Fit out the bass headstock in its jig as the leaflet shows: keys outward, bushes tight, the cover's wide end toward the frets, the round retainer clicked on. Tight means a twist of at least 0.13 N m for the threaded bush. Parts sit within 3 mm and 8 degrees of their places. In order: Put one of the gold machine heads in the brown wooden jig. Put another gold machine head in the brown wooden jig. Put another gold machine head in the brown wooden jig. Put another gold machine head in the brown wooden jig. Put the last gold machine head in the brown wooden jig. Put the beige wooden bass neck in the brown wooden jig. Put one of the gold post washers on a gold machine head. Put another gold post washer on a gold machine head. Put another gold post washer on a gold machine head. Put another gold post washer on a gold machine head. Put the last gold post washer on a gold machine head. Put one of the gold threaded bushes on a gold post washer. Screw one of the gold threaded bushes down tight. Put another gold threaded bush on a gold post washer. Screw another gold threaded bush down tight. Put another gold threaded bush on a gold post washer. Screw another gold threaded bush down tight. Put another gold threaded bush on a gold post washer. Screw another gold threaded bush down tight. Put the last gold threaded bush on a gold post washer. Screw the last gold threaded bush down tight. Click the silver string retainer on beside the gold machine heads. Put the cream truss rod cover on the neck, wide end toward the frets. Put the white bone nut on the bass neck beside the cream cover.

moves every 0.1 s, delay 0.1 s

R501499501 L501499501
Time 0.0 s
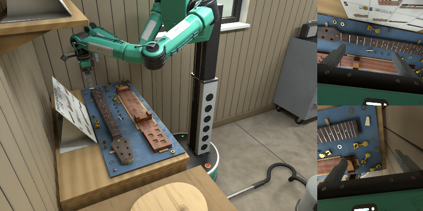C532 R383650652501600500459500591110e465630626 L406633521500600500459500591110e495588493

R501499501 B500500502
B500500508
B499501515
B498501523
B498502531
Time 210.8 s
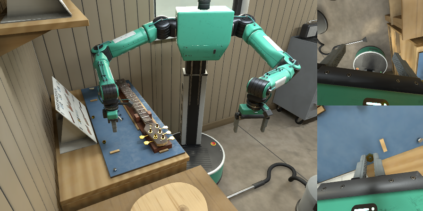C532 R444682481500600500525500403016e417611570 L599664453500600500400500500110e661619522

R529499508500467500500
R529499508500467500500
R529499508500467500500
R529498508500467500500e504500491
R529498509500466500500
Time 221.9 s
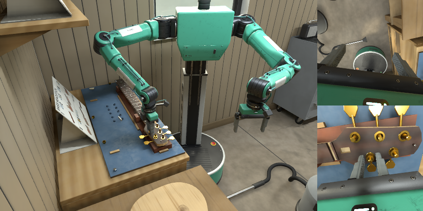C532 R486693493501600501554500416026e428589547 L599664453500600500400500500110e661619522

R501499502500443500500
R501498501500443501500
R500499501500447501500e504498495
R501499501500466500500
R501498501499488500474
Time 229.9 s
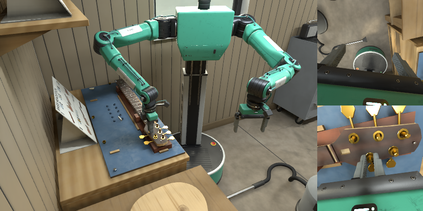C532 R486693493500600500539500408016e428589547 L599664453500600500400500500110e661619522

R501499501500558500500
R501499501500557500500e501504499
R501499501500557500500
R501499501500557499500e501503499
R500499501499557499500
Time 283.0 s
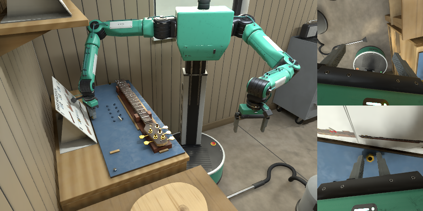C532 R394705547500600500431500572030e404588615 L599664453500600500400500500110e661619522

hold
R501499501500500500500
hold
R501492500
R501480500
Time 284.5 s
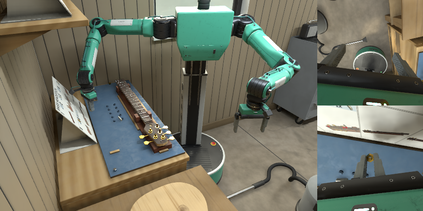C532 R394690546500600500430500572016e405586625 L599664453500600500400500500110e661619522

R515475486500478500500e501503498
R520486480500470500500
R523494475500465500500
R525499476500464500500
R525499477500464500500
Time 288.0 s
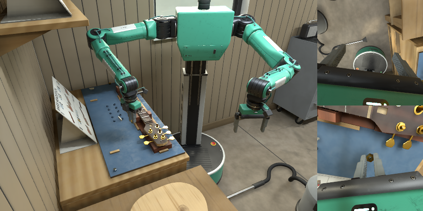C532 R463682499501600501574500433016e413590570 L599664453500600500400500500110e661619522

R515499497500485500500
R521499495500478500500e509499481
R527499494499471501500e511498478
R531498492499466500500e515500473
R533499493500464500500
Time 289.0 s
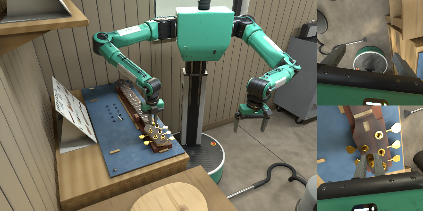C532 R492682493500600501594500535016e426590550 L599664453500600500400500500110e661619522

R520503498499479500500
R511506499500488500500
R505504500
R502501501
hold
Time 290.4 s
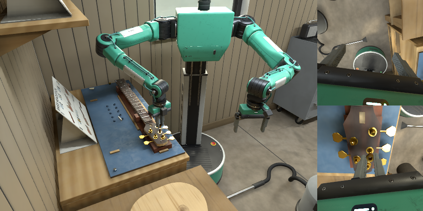C532 R499684492500600500581500559016e431590543 L599664453500600500400500500110e661620522

R500503501500495500500
R500507501500492500500
R501508501500494500500
R501507501
R500509501
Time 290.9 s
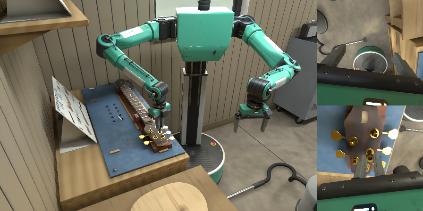C532 R499687492500600501575499566016e432592543 L599664453500600500400500500110e661620522

R500511501
R501510501
R501507501
R500505501
R500504501
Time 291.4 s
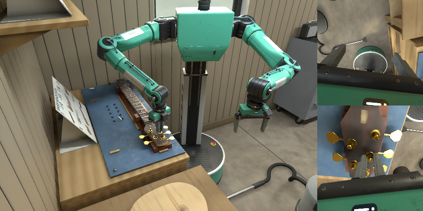C532 R499692492500600501575499566016e433594542 L599664453500600500400500500110e661620522

R500504501
hold
hold
R500502501500525500500
R501501500500550500500e501503499
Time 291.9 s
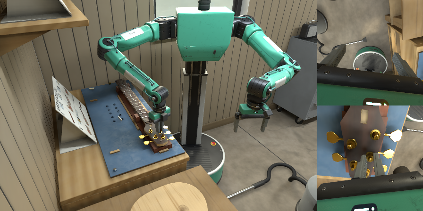C532 R499692492500600501578499562016e433595542 L599664453500600500400500500110e661620522

R501501500500559500500
R501500500500559500500
R500498501499559500500e500505501
R500498501499559500500
R501498501500560500500
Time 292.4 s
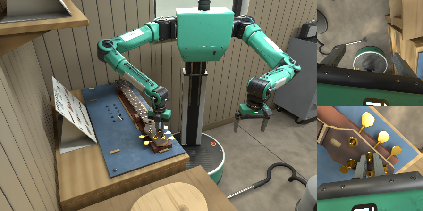C532 R499693492501600500591500458016e432597543 L599664453500600500400500500110e661620522

R501498501500560500500e501505500
R500498501500559500500
R500498501500559500500
R500498501499559500500e500505501
R500498501499559500500
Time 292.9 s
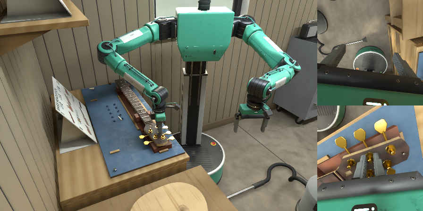C532 R499693492500600500501500400016e431601545 L599664453500600500400500500110e661620522

R500498501500559500500
R501498501500559500500e501506500
R501498501500560500500
R501498501500559500500e501505500
R501498501499559500500
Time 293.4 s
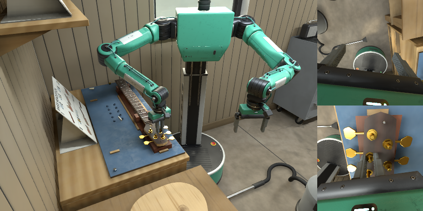C532 R499693492500600500410500456016e431604546 L599664453500600500400500500110e661620522

R501498501499559500500
R501498501499559500500e501507501
R501498501500559499500
R501498501500559499500e501506501
R501498501500559500500
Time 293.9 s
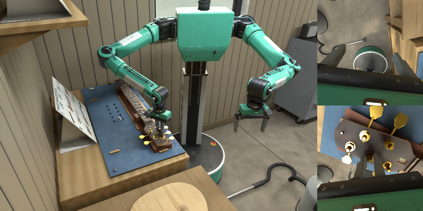C532 R499693492500600500415500552016e431607547 L599664453500600500400500500110e661620522

R501498501499559500500e502506500
R501498501499560500500
R501498501499559500500
R501498501500555500500e502507500
R501498501500535500500
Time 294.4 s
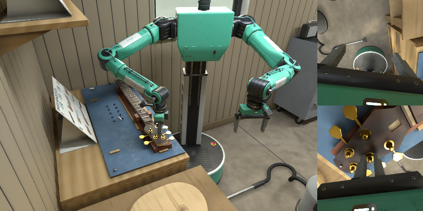C532 R499693492499600500510500599016e430611549 L599664453500600500400500500110e661620522

hold
hold
hold
R501498501499500500515
R501498501499500500510
R501498501500500500500
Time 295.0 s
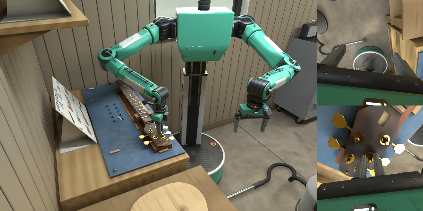C532 R499693492499600500540500592017e430612549 L599664453500600500400500500110e661620522

hold
R501499501500487500500
R501499501500464500500
R500500501500448500500e502493495
R500500501500443500500
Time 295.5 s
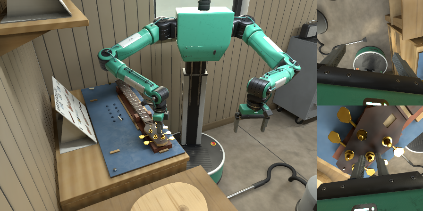C532 R499693492500600500526500597026e430611549 L599664453500600500400500500110e661620522

R501498501500443500500
R500499502500443501500e502493495
R500499501500442501500
R501499500500443500500
R501499501500443500500e502494496
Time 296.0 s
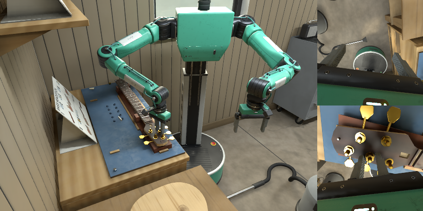C532 R499693492499600500420500560026e431607547 L599664453500600500400500500110e661620522

R500499501500442500500
R500499501500443500500
R500499501500443501500e502495496
R500499501500442501500
R501499501500442500500e503494495
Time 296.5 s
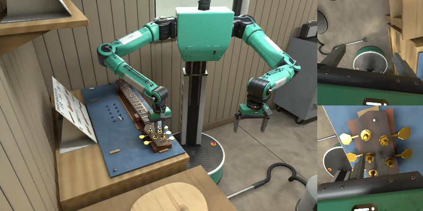C532 R499693492500600499410500457026e431604546 L599664453500600500400500500110e661620522

R501499501500443500500
R501498501500443500500
R501499502500442501500e503494495
R500499501499443501500
R501499500500442500500
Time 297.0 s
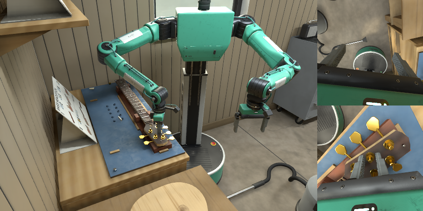C532 R499693492500600500497500400026e431601545 L599664453500600500400500500110e661620522

R501499501500443500500e504496495
R501499501500443500500
R501499501500443500500e503493495
R501499501500442500500
R501498501499443500500
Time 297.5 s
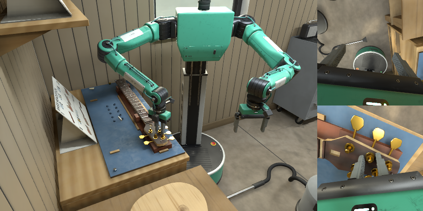C532 R499693492501600501587500451026e432598543 L599664453500600500400500500110e661620522

R500499502500455500500
R500499502500479501500
R501499501500495500474
R501499501
hold
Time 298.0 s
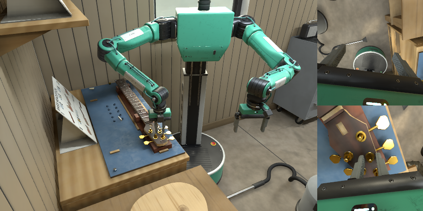C532 R499693492500600501599500512023e433597542 L599664453500600500400500500110e661620522

hold
R500499501500513501500e503500497
R500499501500536501500
R501499501500552500500e501505500
R501499501499557500500
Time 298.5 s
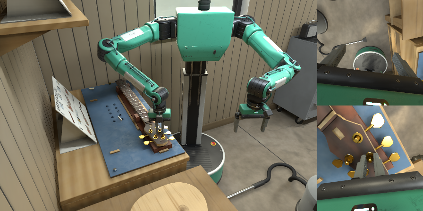C532 R499693492500600501599500486016e432597543 L599664453500600500400500500110e661620522

R501499501500558500500e501506500
R501499501500558500500
R501499501500558500500e501506500
R501499501500557500500
R501499501500557500500e501506500
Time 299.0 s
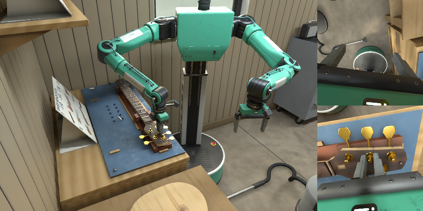C532 R499693492500600500533500406016e432600544 L599664453500600500400500500110e661620522

R501499501500557500500
R501499500500557499500e501505500
R501499500500557499500
R501499500500557500500
R501499500499558500500e501505500
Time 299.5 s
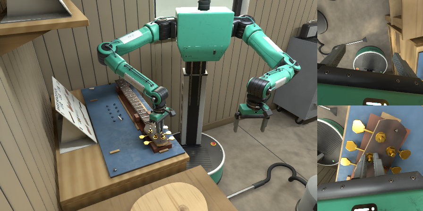C532 R499693492500600500433500426016e431603545 L599664453500600500400500500110e661620522

R501499500499558500500
R501499500500558499500
R500499500500558499500
R500499500499558500500e501506501
R501499500499557500500
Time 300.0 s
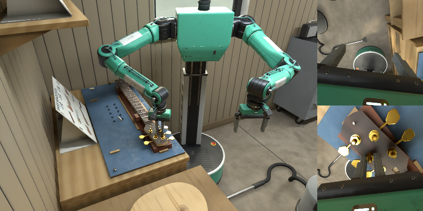C532 R499693492500600500404500526016e431607547 L599664453500600500400500500110e661620522

R501499500499558500500
R501499500499558500500e501507501
R500499500499557500500
R500499500499557500500e501506501
R501499501499558500500
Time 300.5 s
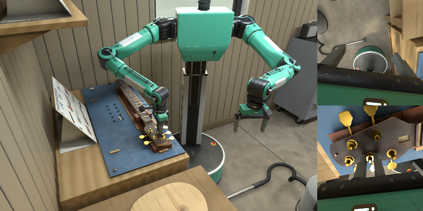C532 R499693492499600501479499598016e431610548 L599664453500600500400500500110e661620522

R501499501499545500500
R501499501499522500500
hold
hold
R500499501500500500514
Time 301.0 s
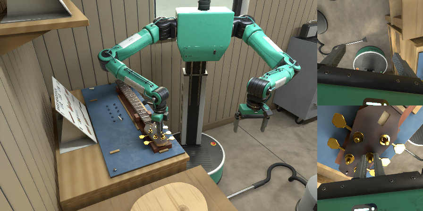C532 R499693492499600501540500592016e431612549 L599664453500600500400500500110e661620522

R500499501500500500510
hold
hold
R501499501500496500500
R501499501500475500500e502494495
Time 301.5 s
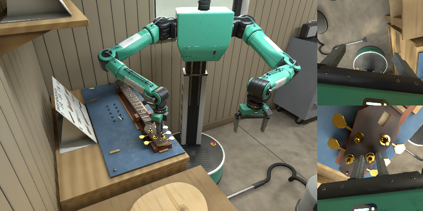C532 R499693492499600501540500592026e431612549 L599664453500600500400500500110e661620522

R501499501500454500500
R501499501500444500500
R501499501500443500500e501493496
R500499501500443500500
R500499501500443500500
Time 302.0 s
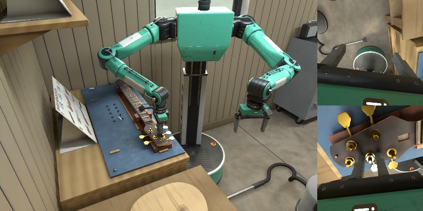C532 R499694492500600500462500593026e431609548 L599664453500600500400500500110e661620522

R501499501500442500500e502495496
R501499501500442500500
R501499501500443501500e503493494
R500499501500443501500
R501498501500442500500
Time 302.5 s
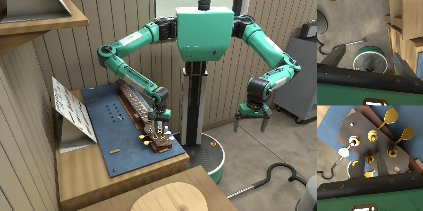C532 R499694492500600500400500510026e431606546 L599664453500600500400500500110e661620522

R500499501500443500500e502494496
R500499501500443500500
R501499501500443500500
R501499501500443500500e503493495
R501499501500442501500
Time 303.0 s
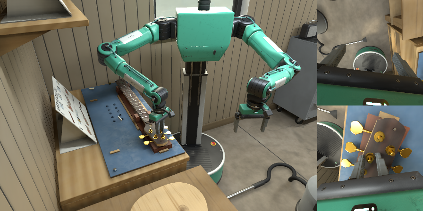C532 R499694492501600500445500416026e431603545 L599664453500600500400500500110e661620522

R501498501499442501500
R501499501500443500500
R500499501500442500500e503493495
R500499501500443500500
R501498501500443500500
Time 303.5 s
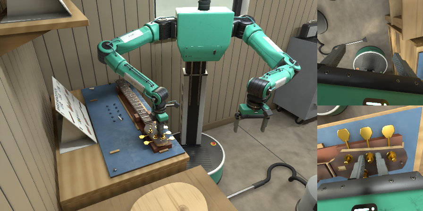C532 R499694492501600500550500413026e432599544 L599664453500600500400500500110e661620522

R501499501500442500500e503495496
R501499501499443500500
R501499501499446500500
R500500502500466501500
R500499501500488500474
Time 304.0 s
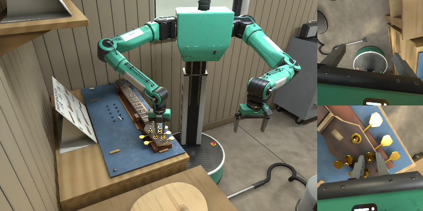C532 R499694491501600500600499491026e433597543 L599664453500600500400500500110e661620522

hold
hold
hold
R501499502500504500500
R501499502500524500500e502501498
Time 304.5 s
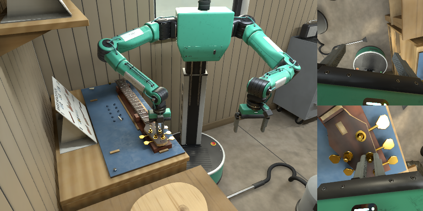C532 R499694491501600500599499512016e433597543 L599664453500600500400500500110e661620522

R501499502500546500500
R501499501500556500500
R501499501500558500500e501506500
R501499501500557499500
R501499501500557499500e501505500
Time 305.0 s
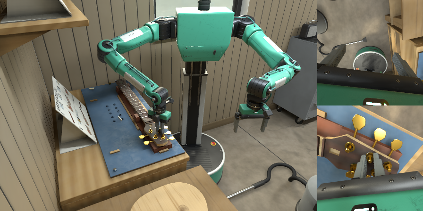C532 R499694492500600500578500437016e432598543 L599664453500600500400500500110e661620522

R501499501500558500500
R501499501500558500500
R501499500500557499500e501505500
R501499500500558499500
R501499500499558500500
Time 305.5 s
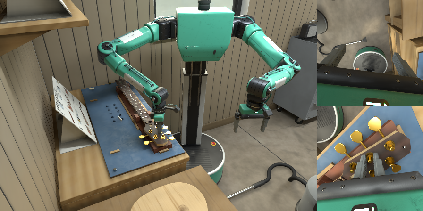C532 R499694492500600500480500402016e431601545 L599664453500600500400500500110e661620522

R501499500499557500500
R501499500500557500500e501506500
R501499500500557500500
R501499500499558500500e501507501
R501499500499558500500
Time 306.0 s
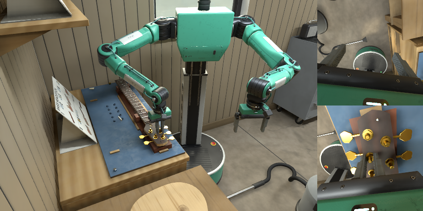C532 R499694492500600500408500462016e431605546 L599664453500600500400500500110e661620522

R500499500499557500500e501506501
R500499500499558500500
R500499500499558500500e501507501
R500499500499557500500
R500499500499557500500e501506501
